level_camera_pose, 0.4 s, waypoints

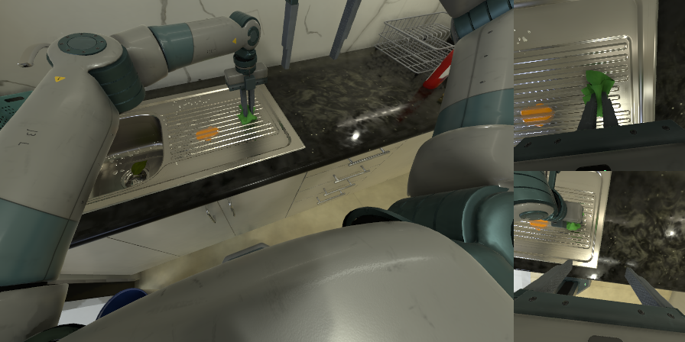R 136 216 470, 0 100 0, 94 0 34, 128. L -33 447 542, 0 100 0, 93 0 36, 12. Camera 461, 0 85 53, 100 0 0
R534554367500600500594500534128 L492612385500600500593500536012

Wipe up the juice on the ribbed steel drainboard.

L491609385500600500593500536006
